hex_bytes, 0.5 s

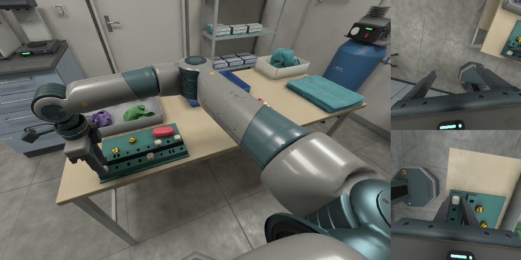R -313 461 297, 0 100 0, -36 0 93, 35. L -550 255 65, 0 100 0, 68 0 73, 128. Base. Head -28 44. Camera 518, 0 69 72, 100 0 0

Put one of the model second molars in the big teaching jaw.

8077FA8208057FC7E4FFF800800800800800800000800800800800800
